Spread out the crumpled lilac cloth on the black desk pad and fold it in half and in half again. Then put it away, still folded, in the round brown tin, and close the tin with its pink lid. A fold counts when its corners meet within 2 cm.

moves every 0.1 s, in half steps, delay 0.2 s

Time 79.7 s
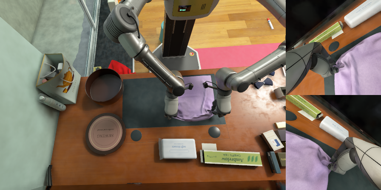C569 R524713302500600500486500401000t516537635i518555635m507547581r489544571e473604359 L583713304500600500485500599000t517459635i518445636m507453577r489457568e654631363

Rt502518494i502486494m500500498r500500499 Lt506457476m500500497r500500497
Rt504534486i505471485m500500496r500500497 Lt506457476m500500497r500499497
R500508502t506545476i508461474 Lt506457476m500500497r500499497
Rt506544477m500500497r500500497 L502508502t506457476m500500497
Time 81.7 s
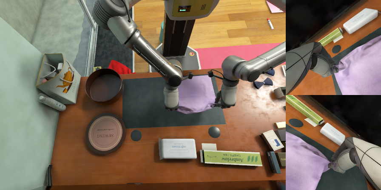C569 R523694310500600505498505400000t517540635i519553635m507549568r489546560e462589369 L583694313500600504495496600000t517459635i518445636m507451568r489453560e662617368

R496426560516490500500t506544476e456464546 L498426558514508500500t506457476
R496426562518494500500t506544476e456468546 L498426560516506500500t506457476
R494428562518498500500t506544476e460472544 L498428564518502500500t506457476
R496430564518498500500t506544476 L498430566518500502500t506457476
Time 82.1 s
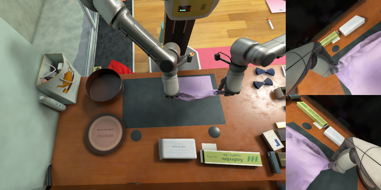C569 R522678323499599514507514401000t517540635i519553635m507549568r489546560e454579379 L583678325500599513502487599000t517459635i518445636m507451568r489453560e667608372

R498432564516498500500t506544476 L498434564516500502500t506457476
R496438564516500502500t506544476 L498438564516500500500t506457476
R496444566518500502500t506544476 L500444566518500500500t506457476
R498450566516500500500t506544476 L500450566516500500500t506457476
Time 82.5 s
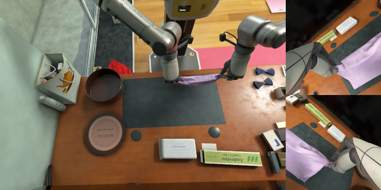C569 R520664335500597523509523403000t517540635i519553635m507549568r489546560e448575386 L582665337499597523502477597000t517459635i518445636m507451568r489453560e668602375

R500456566514500500500t506544476e478486534 L500458566514500500500t506457476
R500462566514500502500t506544476e482486532 L498462564514500500500t506457476
R500466564514500502500t506544476e482492528 L500466562514502500500t506457476
R500472554512500502500t506544476 L500472554512500500500t506457476
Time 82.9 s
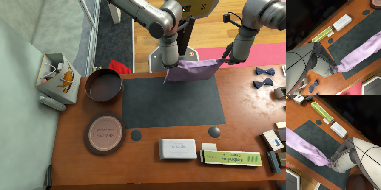C569 R519653350499594533508533406000t517540635i519553635m507549568r489546560e444571394 L581653352499594533502467594000t517459635i518445636m507451568r489453560e670596378

R500476544510500500500t506544476 L500478546510500500500t506457476
R502482532508500500500t506544476 L502484532t506457476
R502490522t506544476 L502490522504500500500t506457476
R502494514t506544476 L502494514504500500500t506457476
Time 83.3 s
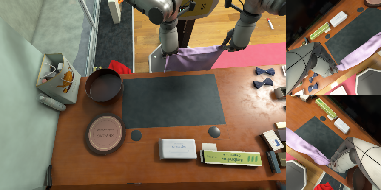C569 R519647362499592540508540409000t517540635i519553635m507549568r489546560e441569399 L581647364499592540502460592000t517459635i518445636m507451568r489453560e670593380

R502498506t506544476 Lt506457476
R502500502502500500500t506544476 Lt506457476
Rt506544476 Lt506457476
Rt506544476 Lt506457476
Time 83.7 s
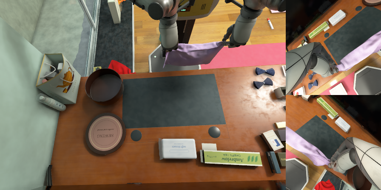C569 R519645365499591542508542409000t517540635i519553635m507549568r489546560e440569400 L581645367499591542502458591000t517459635i518445636m507451568r489453560e670592381

Rt506544476 Lt506457476
Rt506544476 Lt506457476
Rt506544476 Lt506457476
Rt506544476 Lt506457476
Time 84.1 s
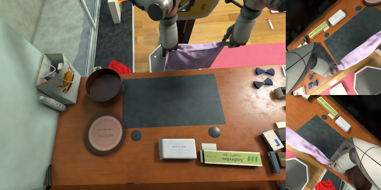C569 R519645365499591542508542410000t517540635i519553635m507549568r489546560e440569400 L581645367499591542502458591000t517459635i518445636m507451568r489453560e670592380

Rt506544476 Lt506457476
Rt506544476 Lt506457476
Rt506544476 Lt506457476
Rt506544476 Lt506457476
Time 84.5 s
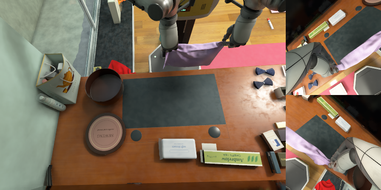C569 R519645365499591542508542410000t517540635i519553635m507549568r489546560e440569400 L581645367499591542502458591000t517459635i518445636m507451568r489453560e670592380

Rt506544476 Lt506457476
Rt506544476 Lt506457476
Rt506544476 Lt506457476
Rt506544476 Lt506457476
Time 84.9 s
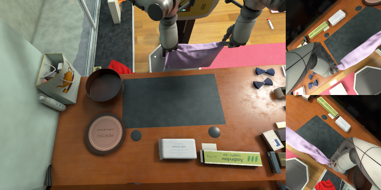C569 R519645365499591542508542410000t517540635i519553635m507549568r489546560e440569400 L581645367499591542502458591000t517459635i518445636m507451568r489453560e670592380

Rt506544476 Lt506457476
Rt506544476 Lt506457476
Rt506544476 Lt506457476
Rt506544476 Lt506457476
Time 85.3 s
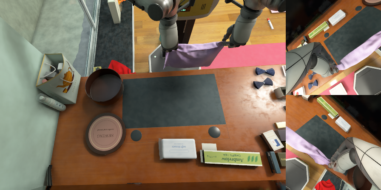C569 R519645365499591542508542410000t517540635i519553635m507549568r489546560e440569400 L581645367499591542502458591000t517459635i518445636m507451568r489453560e670592380

Rt506544476 Lt506457476
Rt506544476 Lt506457476
Rt506544476 Lt506457476
Rt506544476 Lt506457476
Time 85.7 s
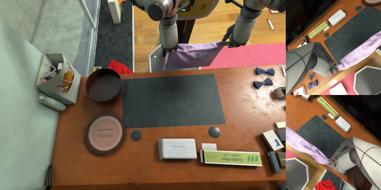C569 R519645365499591542508542410000t517540635i519553635m507549568r489546560e440569400 L581645367499591542502458591000t517459635i518445636m507451568r489453560e670592380

Rt506544476 Lt506457476
Rt506544476 L502502502t506457476
R502506500t506544476 L502506500t506457476
R502512496498500500500t506544476 L502512496498500500500t506457476
R502522490496500500500t506544476 L504524490496500500500t506457476
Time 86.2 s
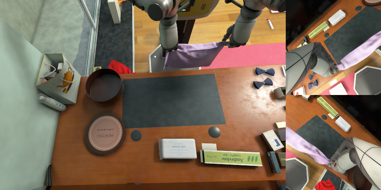C569 R519645365499591542508542410000t517540635i519553635m507549568r489546560e440569400 L581646367499591542502458591000t517459635i518445636m507451568r489453560e670592380

R504532484494500500500t506544476 L504534484494500500500t506457476
R504538476492500500500t506544476e504508486 L504538476492500500500t506457476e492512490
R504538468488500500500t506544476 L504538466488500500500t506457476e490510488
R504534458484500500500t506544476 L504534458484500500500t506457476e490512488
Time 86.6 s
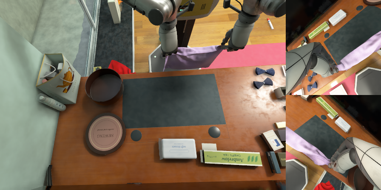C569 R519650362499592540508540409000t517540635i519553635m507549568r489546560e441570398 L581650364499592540502460592000t517459635i518445636m507451568r489453560e670594379

R504530450482500500500t506544476 L504530450482500500500t506457476
R504532444482500500500t506544476 L504534446482500500500t506457476
R504538442482500500500t506544476 L504540444482500500500t506457476
R504546442482500498500t506544476 L504548442482500500500t506457476
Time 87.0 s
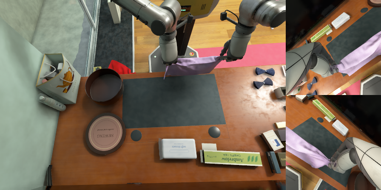C569 R519658352499595531508531405000t517540635i519553635m507549568r489546560e444571394 L582658354499595530502470595000t517459635i518445636m507451568r489453560e670597378

R504556444480500498500t506544476e518520468 L506556442480500500500t506457476
R504562444480500500500t506544476 L504560444480500500500t506457476
R504564444482500500500t506544476 L504564444482500500500t506457476
R504564444482500498500t506543476 L504566442482500500500t506457476
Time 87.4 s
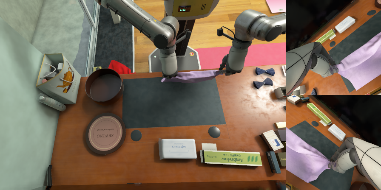C569 R520670337499599517508517402000t517540635i519553635m507549568r489546560e449576384 L582670339500599517502483599000t517459635i518445636m507451568r489453560e668605374

R504566442480500498500t506543476 L504568444482500500500t506457476
R504564444480502500500t506543476 L504566444480498500500t506457476
R504562446482502500500t506544476 L504564446480500500500t506457476
R504558448482500500500t506544476 L504560450482500500500t506458476
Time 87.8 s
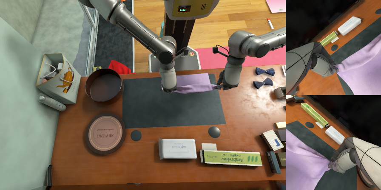C569 R520683325500600506509506401000t517540635i519553635m507549568r489546560e453582378 L582683327500600506503494600000t517459635i518445636m507451568r489453560e667611371

R504554454480500498500t506544476e514548470 L504556454482500500500t506458476
R502548460480500498500t506544476 L504550460482500502500t506458476
R504544464482500500500t506544476 L504544466482500502500t506458476
R504538468484500500500t506544476 L504538470482498500500t506458476
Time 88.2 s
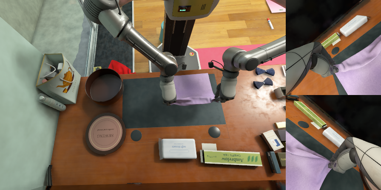C569 R520696313500600494508494401000t517540635i519553635m507549568r489546560e458592370 L583696315501600494503506600000t517458634i518444636m507451568r489453560e664620368

R502534474484500500500t506544476 L502534472484500500500t506458476
R502524482488502500500t506544476 L502526482488500500500t506458476
R502516488492502500500t506544476 L502516490t506458476
Rt506544476 L502506496496500500500t506458476
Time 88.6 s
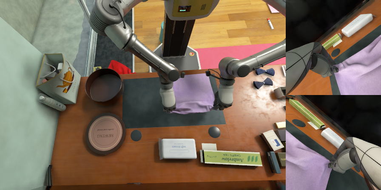C569 R521705305500599483509483402000t517540635i519553635m507549568r489546560e459601365 L583705307500598483502517598000t517458634i518444636m507451568r489453560e662627367

Rt506544476 Lt506458476
R502500502498500500500t506544476 Lt506458476
Rt506543476 Lt506458476
Rt506543476 Lt506458476
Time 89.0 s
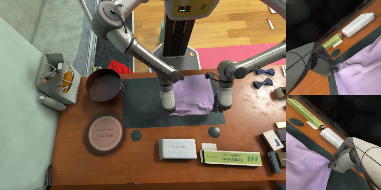C569 R521707303500598480508480402000t517540635i519554635m507549568r489546560e460604364 L583707305501598479502521598000t517458634i518444636m507451568r489453560e661629367

Rt506543476 Lt506458476
Rt506544476 Lt506458476
Rt506543476 Lt506458476
Rt506543476 Lt506458476
Rt506543476 Lt506458476
Rt506543476 Lt506458476
Rt506543476 Lt506458476
Rt506543476 Lt506458476
Rt506543476 Lt506458476
Rt506543476 Lt506458476
Rt506543476i509459473 Lt506458476
Rt506543476 Lt506458476
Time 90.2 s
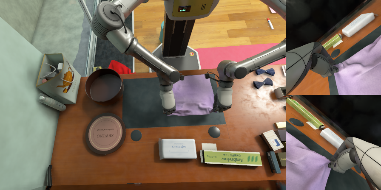C569 R521707303500598479508479403000t517540634i518554635m507549568r489546560e460604364 L583707305501598479502521598000t517458634i518444636m507451568r489453560e661629367

Rt506543476 Lt506458476
Rt506543476 Lt506458476
Rt506543476 Lt506458476
Rt506543476 Lt506458476
Rt506543476 Lt506458476
Rt506543476 Lt506458476
Rt506543476 Lt506458476
Rt506543476 Lt506458476
Rt506543476 Lt506458476
Rt506543476 Lt506458476
Rt506543476 Lt506458476
Rt506543476 Lt506458476
Rt506543476 Lt506458476
Rt506543476 Lt506458476
Rt506543476 L502502502t506458476
R500504502506500500500t506543476 L502506502504500500500t506458476
R500510502512500500500t506543476 L502510502512500500500t506458476
R502516504518498500500t506543476 L500516502520500500500t506458476
R502522504524498500500t506542478i509460474 L500522502524500502500t505459477i509542473
